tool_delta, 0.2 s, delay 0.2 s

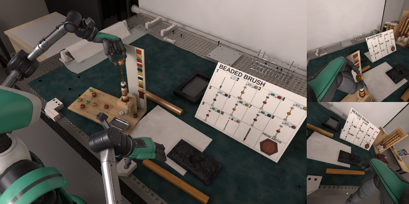R -38 673 389, 0 100 0, 90 0 44, 96, tips 15 -12 123, 21 106 124, 4 106 125, -13 107 122, -28 104 102. L -141 546 762, 33 87 -38, -75 0 -66, 11, tips 16 -29 125, 15 -66 125, 7 -44 66, -10 -42 59, -22 -41 54. Base. Camera 1706, 0 72 70, 100 1 0

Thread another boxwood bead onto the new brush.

L500500500500500500552t498539499i500463499m499500507r500502504l500500502 B500500500
